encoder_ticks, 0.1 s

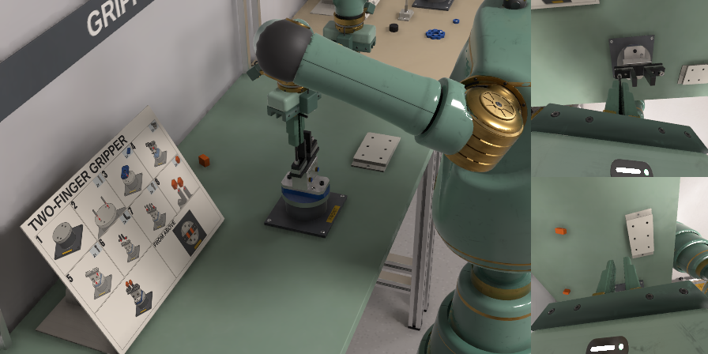R joints 106 57 -108 114 -117 96 -64, 422 -270 1046, 0 0 -100, -100 -1 0, 16. L joints 120 16 -121 103 132 -75 79, 426 56 1068, 0 0 -100, -29 -96 0, 4. Torso joints 393. Base. Camera -87 1283 1923, 35 -74 -58, -92 -39 -6
3255,2696,821,3348,720,3144,1324,16,3419,2231,676,3220,3555,1190,2949,4,393,0,0,2048

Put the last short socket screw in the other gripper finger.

3255,2696,821,3347,720,3144,1323,16,3362,2260,744,3220,3525,1119,2675,0,393,0,0,2048
